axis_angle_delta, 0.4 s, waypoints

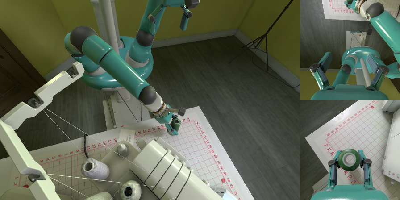R 615 184 90, 39 51 -76, 79 -61 0, 46. L 406 170 436, 0 0 -100, 0 -100 0, 96. Camera 810 -30 684, -52 20 -83, 30 95 4

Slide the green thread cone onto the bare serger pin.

right position: -0.8 -5.3 13.7; rotation: -0.03 0.00 -1.00 12.9; gripper: 3.7
left position: -0.1 0.0 0.0; rotation: 0.21 -0.98 -0.02 0.1
